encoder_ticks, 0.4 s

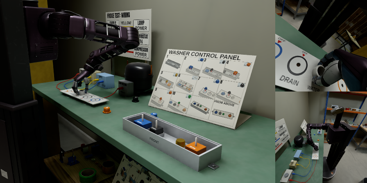R joints 80 35 -115 117 108 -56 -83, 271 -47 35, -1 -1 -100, -88 47 0, 29, tips 14 18 105, 18 60 106, 3 60 106, -9 34 56, -18 33 50. Torso joints 710. Base. Camera -641 -969 380, 82 51 -26, 53 -85 0
2961,2441,740,3383,3274,1406,1108,29,14,18,105,18,60,106,3,60,106,-9,34,56,-18,33,50,710,0,0,2048

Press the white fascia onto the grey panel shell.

2961,2441,740,3383,3274,1406,1108,12,15,31,102,17,47,104,3,48,104,-9,34,55,-18,33,50,710,0,0,2048
